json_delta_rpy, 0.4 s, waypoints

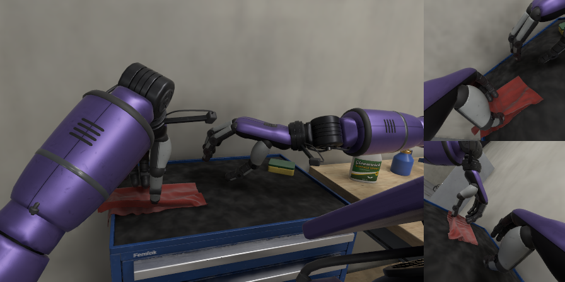R 794 259 71, 33 52 -79, 42 67 62, 70, tips 26 33 218, 37 130 219, 7 130 219, -22 131 213, -48 135 191. L 722 479 51, 3 0 -100, -100 0 -3, 57, tips 26 -41 218, 37 -123 219, 7 -124 219, -22 -124 213, -49 -128 191. Camera 12 541 431, 90 -29 -32, -29 -96 5

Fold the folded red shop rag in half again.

{"right": {"position": {"x": 0.1, "y": 0.2, "z": -0.2}, "thumb": {"thumb_x": 0.1, "thumb_y": 0.5, "thumb_z": 0.0}, "index": {"index_x": 0.0, "index_y": -0.4, "index_z": 0.0}, "middle": {"middle_x": 0.0, "middle_y": -0.9, "middle_z": 0.0}, "ring": {"ring_x": 0.0, "ring_y": -0.7, "ring_z": -0.1}, "little": {"little_x": 0.0, "little_y": -0.6, "little_z": 0.0}}, "left": {"position": {"x": 0.5, "y": -0.6, "z": -22.7}, "rotation": {"roll": -0.2, "pitch": -0.6, "yaw": 0.1}, "grip": 0.37, "thumb": {"thumb_x": 0.2, "thumb_y": 2.8, "thumb_z": 0.0}, "index": {"index_x": 0.0, "index_y": -2.5, "index_z": 0.0}, "middle": {"middle_x": 0.0, "middle_y": -2.5, "middle_z": 0.0}, "ring": {"ring_x": 0.0, "ring_y": -2.5, "ring_z": 0.0}, "little": {"little_x": 0.0, "little_y": -2.5, "little_z": 0.0}}}
